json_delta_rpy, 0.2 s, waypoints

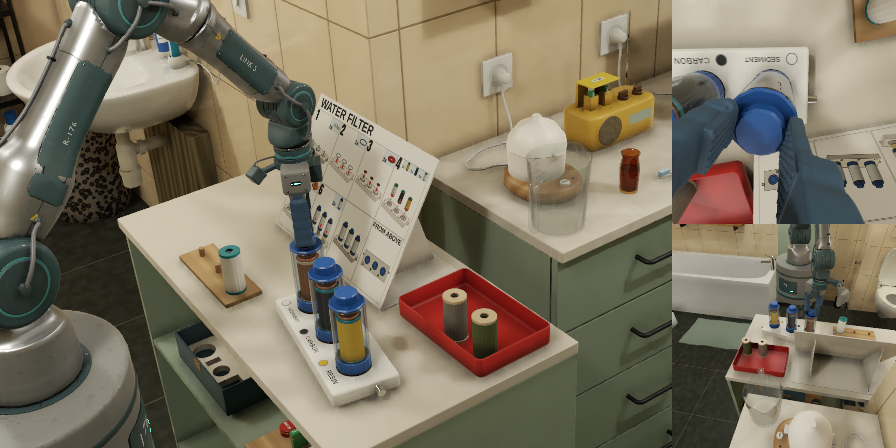R 464 345 963, 0 0 -100, 9 100 0, 36. Base. Camera 394 -1164 1838, 7 86 -50, 99 -14 -10

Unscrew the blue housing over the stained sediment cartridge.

{"arm": {"position": {"x": -9.3, "y": -1.1, "z": -1.3}, "rotation": {"roll": -0.3, "pitch": 0.7, "yaw": 31.0}, "grip": 0.00}, "base": {"forward": 0.1, "left": 0.0, "turn_left": 0.0}}
